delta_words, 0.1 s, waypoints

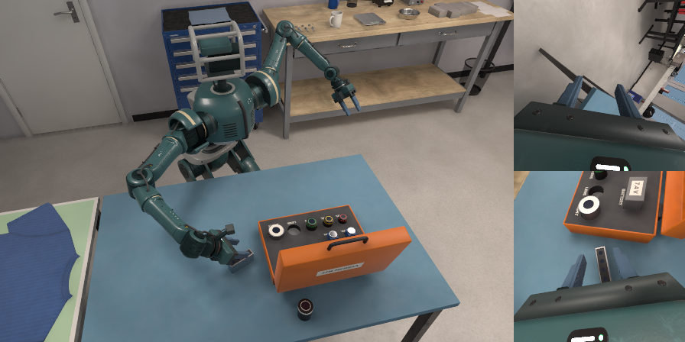R -79 959 647, 58 71 40, 57 0 -82, 50. L 441 939 1405, 50 71 -50, 50 -70 -50, 60. Base. Camera 1857, -2 69 73, 100 3 0

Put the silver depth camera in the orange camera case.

R down 6 open 3 L down 1 tipaway 0 B500500500
